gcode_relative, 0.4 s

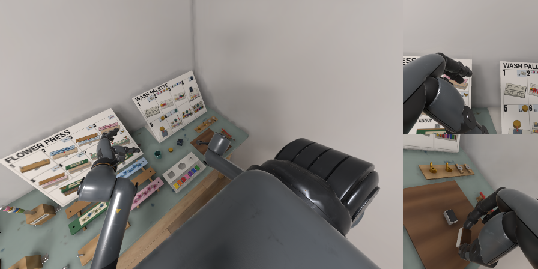R 392 -369 874, 5 3 -100, 57 -82 0, 12, tips 16 26 123, 25 65 124, 6 44 64, -13 42 57. L 549 -8 1073, 42 -64 -65, -91 -29 -30, 96, tips 17 13 122, 29 -106 123, 6 -107 125, -18 -107 121. Base. Camera 109 -47 1535, 48 -38 -79, -62 -78 0

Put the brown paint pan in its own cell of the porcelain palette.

T1 G91 G1 X-6.5 Y37.5 Z0.4 A0.5 B-1.6 C15.3 S0.0
